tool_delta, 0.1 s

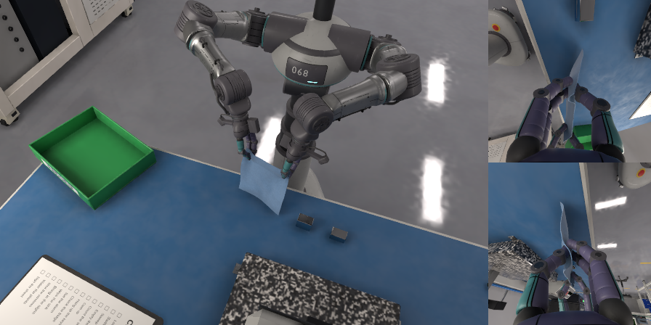R 27 651 542, 23 92 -31, 52 16 84, 0, tips 0 -3 96, 8 2 97, -8 1 97. L 110 651 490, -20 97 -12, -52 -21 -83, 0, tips 0 5 97, 8 -2 97, -8 -1 98. Camera 1622, 2 78 62, 100 -2 0

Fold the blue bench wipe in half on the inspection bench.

R496508488496490526500t500508496i500493497m500494497 L497511491510508521500t500491496i500506497m500509496
